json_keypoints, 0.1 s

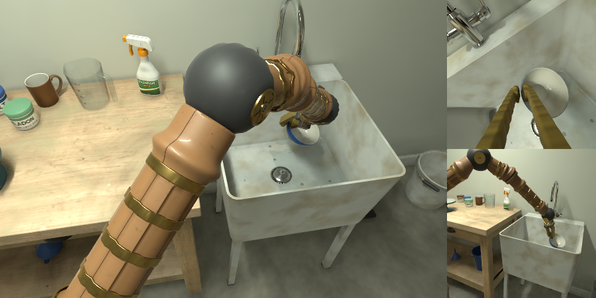R 1166 66 763, 45 45 -78, 42 -87 -26, 10. Camera 297 -242 1626, 53 38 -76, 58 -81 0
{"arm": {"points": [1113.1, 13.0, 855.8, 1160.1, 79.5, 766.4, 1172.8, 53.4, 758.7]}}

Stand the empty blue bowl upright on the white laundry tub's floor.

{"arm": {"points": [1114.0, 16.8, 827.4, 1164.5, 68.1, 730.9, 1174.4, 50.5, 728.8]}}
